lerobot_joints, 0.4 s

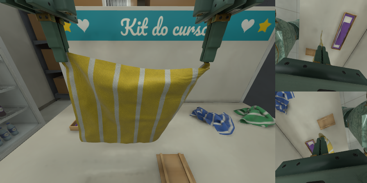R joints 162 25 -99 72 -117 160 -99, 472 -160 1209, 0 0 -100, -99 14 0, 2. L joints 169 24 -113 73 -98 147 -102, 470 169 1209, 0 0 -100, 100 1 0, 2. Torso joints 158. Base. Head 0 24. Camera 246 0 1222, 91 0 -41, 0 -100 0
{"right_j1.pos": 161.8, "right_j2.pos": 24.8, "right_j3.pos": -99.4, "right_j4.pos": 71.7, "right_j5.pos": -116.7, "right_j6.pos": 160.3, "right_j7.pos": -99.0, "right_grip.pos": 1, "left_j1.pos": 169.5, "left_j2.pos": 24.4, "left_j3.pos": -112.9, "left_j4.pos": 72.7, "left_j5.pos": -98.1, "left_j6.pos": 147.0, "left_j7.pos": -101.8, "left_grip.pos": 2, "t1.pos": 157.7, "forward.pos": 0.0, "left.pos": 0.0, "turn_left.pos": 0.0, "pan.pos": 0.0, "tilt.pos": 24.0}

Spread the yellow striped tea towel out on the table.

{"right_j1.pos": 161.8, "right_j2.pos": 24.8, "right_j3.pos": -99.4, "right_j4.pos": 71.7, "right_j5.pos": -116.7, "right_j6.pos": 160.3, "right_j7.pos": -99.0, "right_grip.pos": 0, "left_j1.pos": 169.5, "left_j2.pos": 24.4, "left_j3.pos": -112.9, "left_j4.pos": 72.7, "left_j5.pos": -98.0, "left_j6.pos": 147.0, "left_j7.pos": -101.8, "left_grip.pos": 0, "t1.pos": 157.7, "forward.pos": 0.0, "left.pos": -0.1, "turn_left.pos": 0.0, "pan.pos": -0.1, "tilt.pos": 24.1}
